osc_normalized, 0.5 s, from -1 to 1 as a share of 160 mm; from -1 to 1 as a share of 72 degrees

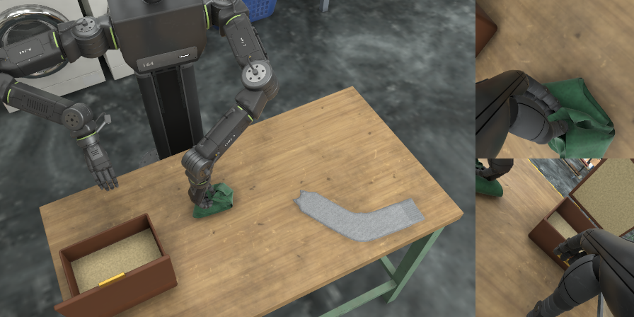R 391 -266 132, 5 1 -100, 98 21 5, 79, tips 12 -6 105, 18 85 105, 3 85 105, -11 86 102, -23 85 87. L 506 14 49, -6 59 -80, -8 80 59, 6, tips 13 -31 104, 18 -49 105, 3 -50 105, -11 -49 102, -24 -51 92. Base. Camera 1287 -103 1309, -57 15 -81, 30 95 -3

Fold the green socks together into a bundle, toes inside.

[0.000, 0.000, 0.000, 0.000, 0.000, 0.000, -0.95, 0.000, 0.000, 0.000, 0.000, 0.000, 0.000, 0.000, 0.000, 0.000, 0.000, 0.000, 0.000, 0.000, 0.000, 0.000, 0.000, -0.060, 0.001, -0.224, -0.023, 0.000, 0.42, 0.000, 0.031, 0.000, 0.001, -0.026, -0.001, -0.001, -0.029, -0.002, 0.000, -0.035, 0.000, 0.006, -0.036, 0.000, 0.000, 0.000, 0.000]
